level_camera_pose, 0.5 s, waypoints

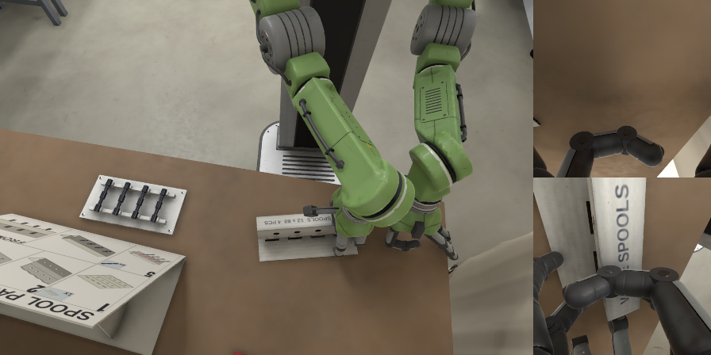R 151 652 232, 2 98 19, -7 -19 98, 22, tips 19 -62 146, 18 -25 94, -18 19 148, -18 -28 146. L 276 693 186, 2 96 -28, 99 -6 -15, 126, tips 18 99 131, 18 -112 119, -18 22 97, -18 103 128. Base. Camera 692, -1 89 45, 100 1 0
R538663308502598519493481598022t500500500i500500500m500500500r500500500 L569673296502596472599494485126t500500500i500500500m500500500r500500500 B500500500

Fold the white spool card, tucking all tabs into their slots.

R538663308502598519493481598020t500501500i500500501m500491497r500484501 L570677297510595471598486486126i500516516
